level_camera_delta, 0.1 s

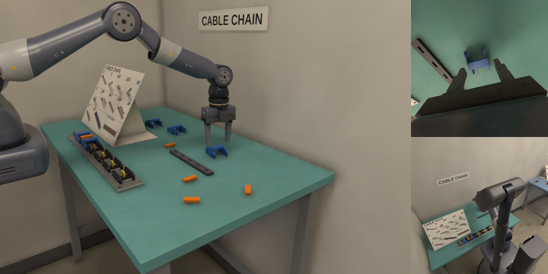R 45 356 979, 0 100 0, 90 0 44, 66. Base. Camera 414, 0 33 94, 100 -1 0

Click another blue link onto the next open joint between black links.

R498506500 B500500500
